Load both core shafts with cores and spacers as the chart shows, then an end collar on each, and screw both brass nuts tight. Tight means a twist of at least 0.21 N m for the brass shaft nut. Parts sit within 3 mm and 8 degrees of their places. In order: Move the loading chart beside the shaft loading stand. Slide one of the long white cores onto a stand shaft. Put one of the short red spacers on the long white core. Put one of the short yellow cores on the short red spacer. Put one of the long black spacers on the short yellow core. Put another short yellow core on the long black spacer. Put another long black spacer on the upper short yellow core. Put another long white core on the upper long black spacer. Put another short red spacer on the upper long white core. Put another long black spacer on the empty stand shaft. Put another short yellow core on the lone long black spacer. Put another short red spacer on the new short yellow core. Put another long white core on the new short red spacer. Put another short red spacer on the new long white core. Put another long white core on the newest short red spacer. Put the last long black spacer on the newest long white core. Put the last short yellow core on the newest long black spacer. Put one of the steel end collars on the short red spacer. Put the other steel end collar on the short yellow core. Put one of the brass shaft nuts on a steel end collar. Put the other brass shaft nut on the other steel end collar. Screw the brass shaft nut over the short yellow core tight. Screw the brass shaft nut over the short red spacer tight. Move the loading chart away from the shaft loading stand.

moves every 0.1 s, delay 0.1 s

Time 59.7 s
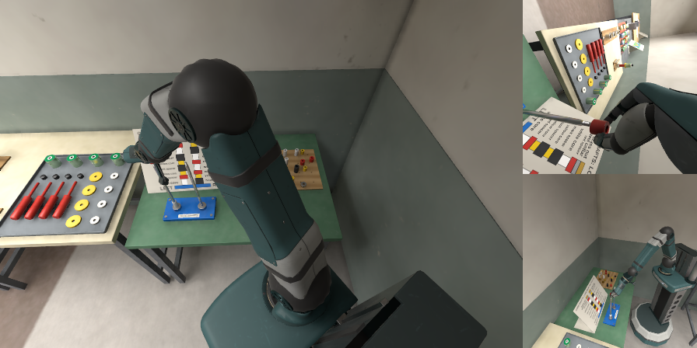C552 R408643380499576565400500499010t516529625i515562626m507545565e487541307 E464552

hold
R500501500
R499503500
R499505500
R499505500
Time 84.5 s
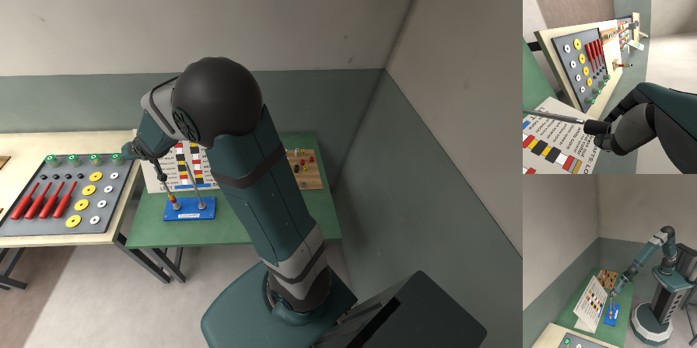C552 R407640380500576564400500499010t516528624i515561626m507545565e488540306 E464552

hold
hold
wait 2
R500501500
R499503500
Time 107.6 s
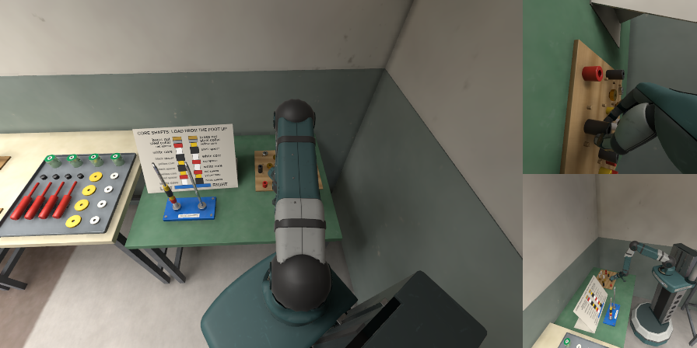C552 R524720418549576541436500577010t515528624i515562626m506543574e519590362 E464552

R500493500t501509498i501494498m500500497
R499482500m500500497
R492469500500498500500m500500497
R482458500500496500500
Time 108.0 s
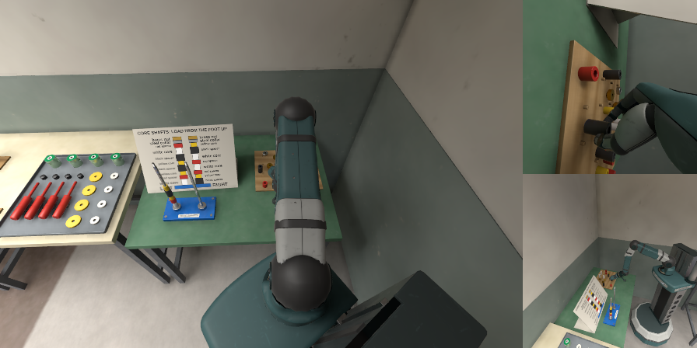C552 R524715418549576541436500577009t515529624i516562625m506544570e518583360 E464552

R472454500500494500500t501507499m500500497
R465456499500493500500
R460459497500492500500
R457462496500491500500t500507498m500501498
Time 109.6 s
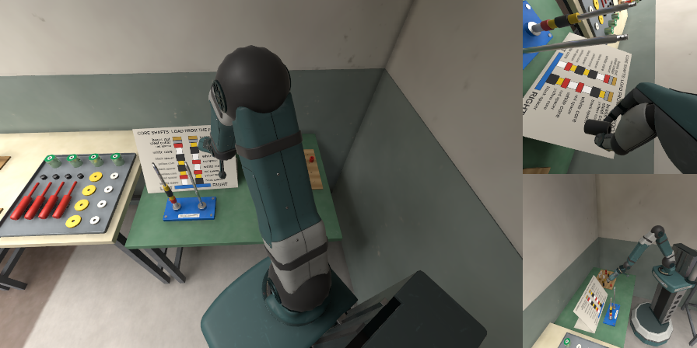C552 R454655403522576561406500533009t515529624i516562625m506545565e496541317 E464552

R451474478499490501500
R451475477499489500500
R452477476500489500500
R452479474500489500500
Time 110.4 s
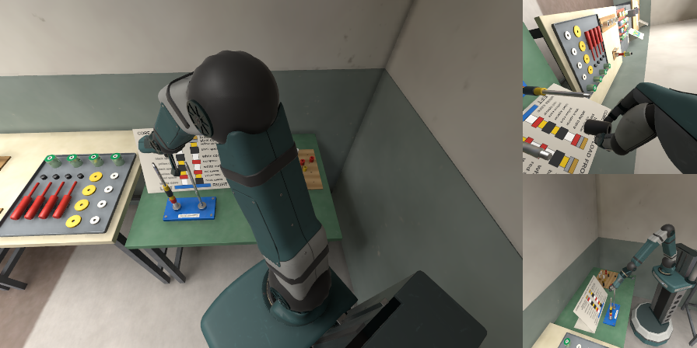C552 R414638383503576565400500504009t515529624i516562625m506545565e491538306 E464552

R480506489
R490503495
hold
R499500499500500500500
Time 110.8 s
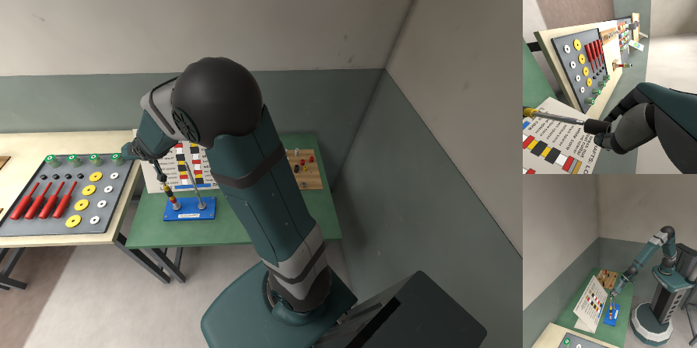C552 R407639380499576565400500499009t516529625i516562625m506545565e488540306 E464552

hold
R500501499
R500503500
R499505500
R499505500
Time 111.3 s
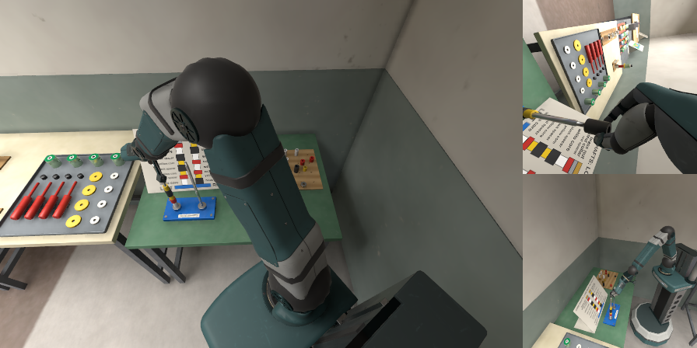C552 R407640380499576564400500499009t516529625i516562625m506545565e487540307 E464552

R500505500500500500500
R501505500
R500505500
hold
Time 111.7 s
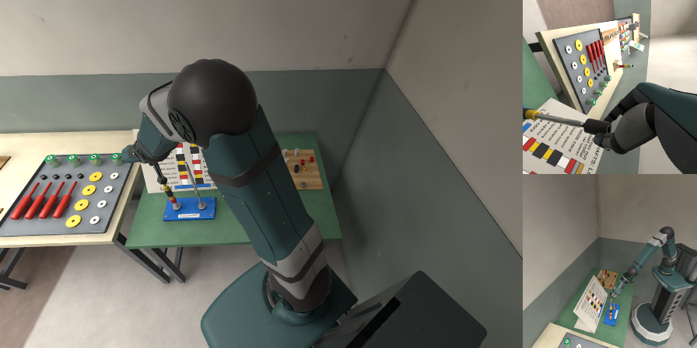C552 R407642380499576564400500499009t516529625i516562625m506545565e486541307 E464552

hold
hold
R501510500
R501522500t500507498
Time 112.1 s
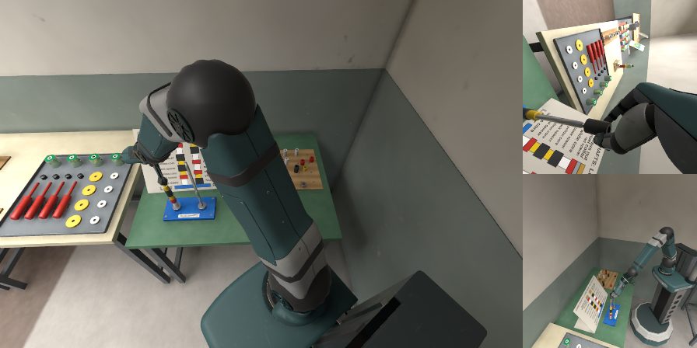C552 R407643380499576564400500499009t516529625i516562625m506545565e485541308 E464552

R500536500
R500545500
R500549500
R499547500
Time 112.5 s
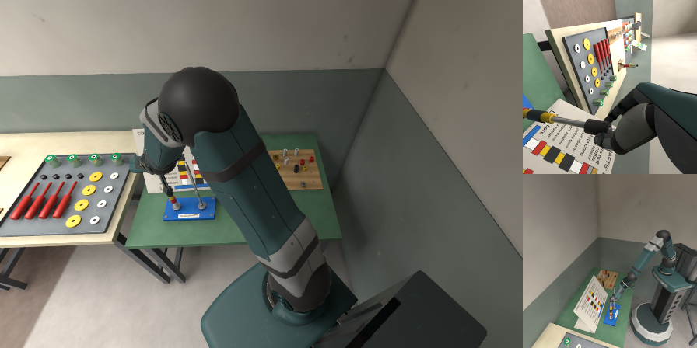C552 R407659380500577564400500499009t516529624i516562625m506545565e477549315 E464552

R499540499
R500529499
R500515499
R500505499
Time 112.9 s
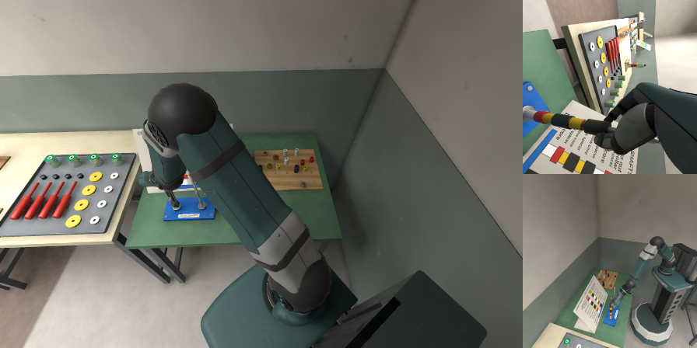C552 R407674380499577564400500499009t515529624i516562625m506545565e471556320 E464552

hold
hold
Rt501506499i501495499
R500500499t500502500i500498500
R500500498t500499500i500501500
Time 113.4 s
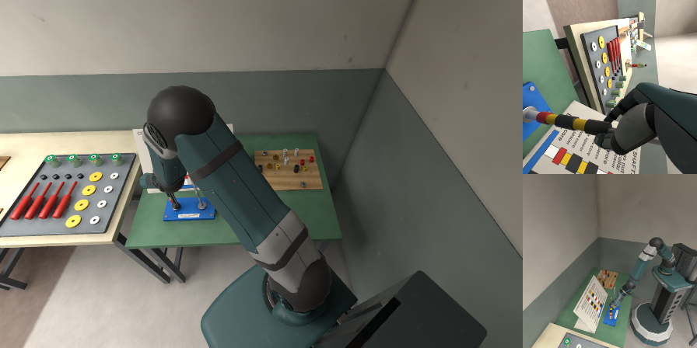C552 R407675379499576564400500499010t515529625i516562626m506545565e471556320 E464552

R500500496t500497500i500503500
R502500488500498500500t501495500i500505500
R505500479500497500500t501491500i500510500m500499503
R517503474t500495500m500499505
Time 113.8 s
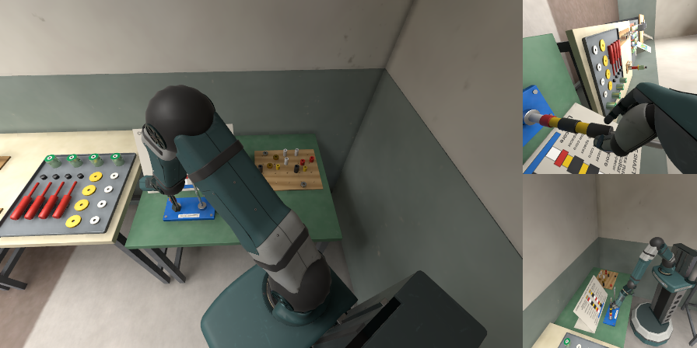C552 R408675374498576564400500497018t515523625i516568626m506544566e471555318 E464552

R532507473500500500500i500505500m500501504
R544510480500503500500m500500506
R552513489500505500500
R555514499500508500500
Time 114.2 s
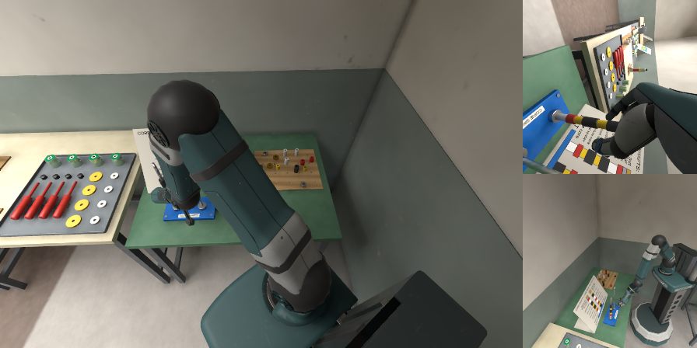C552 R425679366500576565400500500023t515521625i516573626m506544573e474552318 E464552

R555514505500510500500
R555514512500511499500m500500501
R555514516500512499500
R554515521500514499500
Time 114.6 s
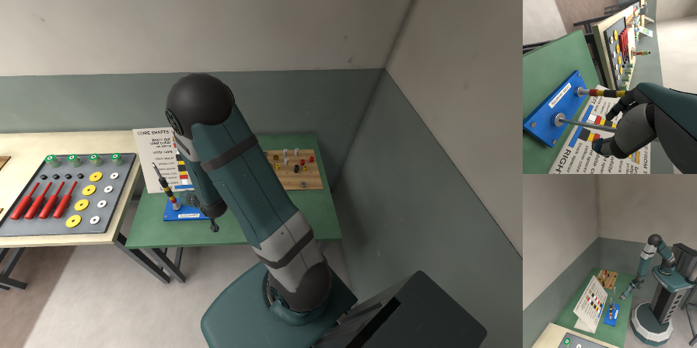C552 R448684369510577564401500515023t515521625i516573626m506544574e479554326 E464552

R553514525500515500500
R552515528500515500500
R550514531500515499500
R548514534500514499500
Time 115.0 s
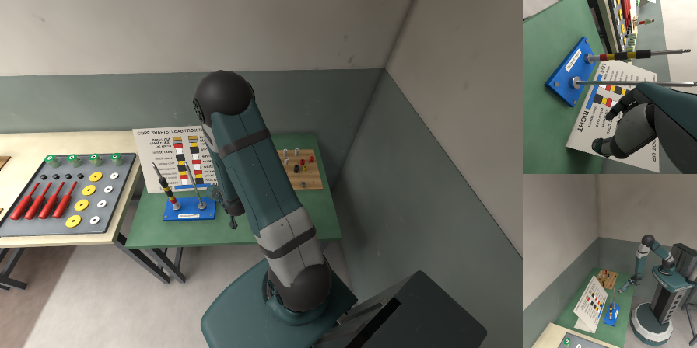C552 R469691380523577560407500536023t515521625i516573626m506544574e487560337 E464552

R546514537501514499500
R545514538501514500500
R544514540500513500500
R542513541500512499500
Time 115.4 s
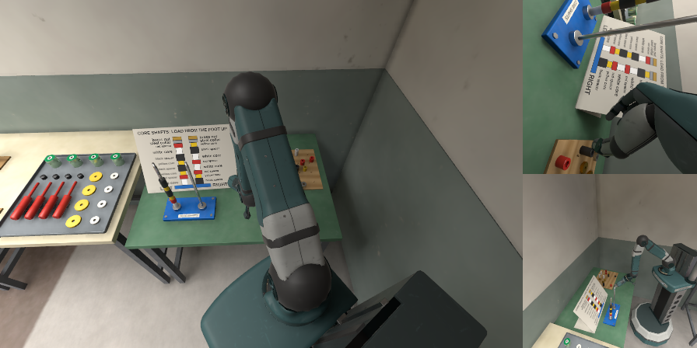C552 R487697395534577554415500553023t515521625i516573626m506544574e497566347 E464552

R541513542500511499500
R540513543500511500500
R539513544500510500500
R537512545500509500500
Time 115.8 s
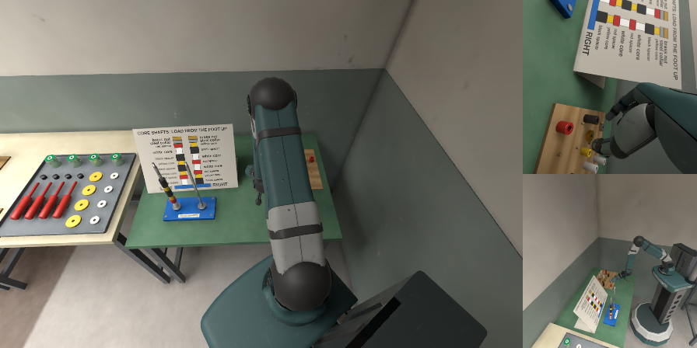C552 R503702413542577548425500566023t515521625i516573626m506544574e507573354 E464552

R535512546500508500500
R534512547501507500500
R534512547501507500500
R532513545500506500500
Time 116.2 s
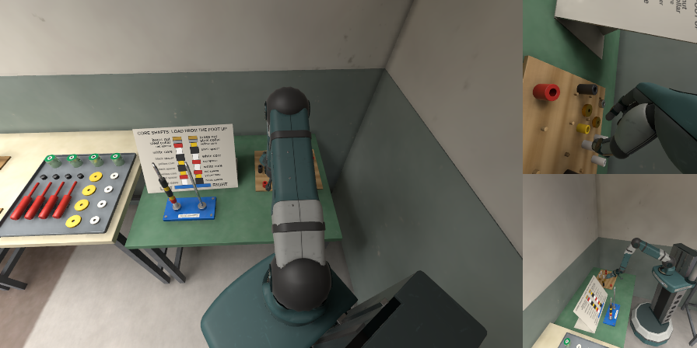C552 R518708432548577543433500574023t515521625i516573626m506544574e515582359 E464552

R530512541500505500500
R526510532500504500500
R519508521501503500500
R511504510501502500500
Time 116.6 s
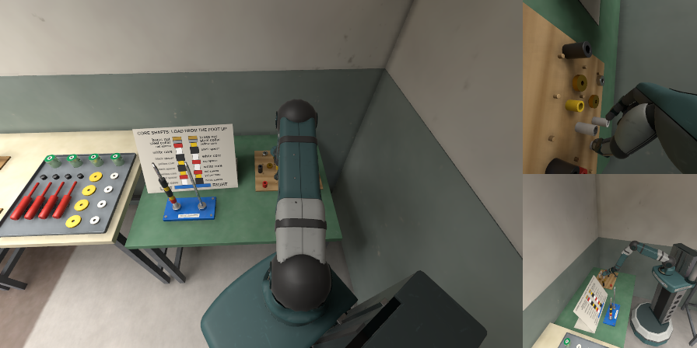C552 R529712445551577540438501578023t515521625i516573626m506544574e521591363 E464552

hold
hold
hold
hold
R500507503
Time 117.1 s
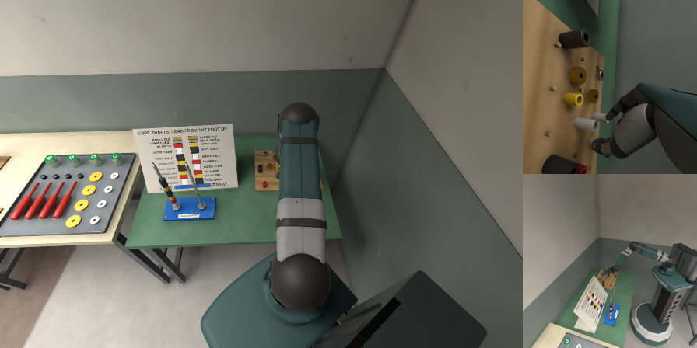C552 R530713446551576540438500579023t515521625i516573626m506544574e521592363 E464552

R500513504
R500517503
R500516501
R499510500
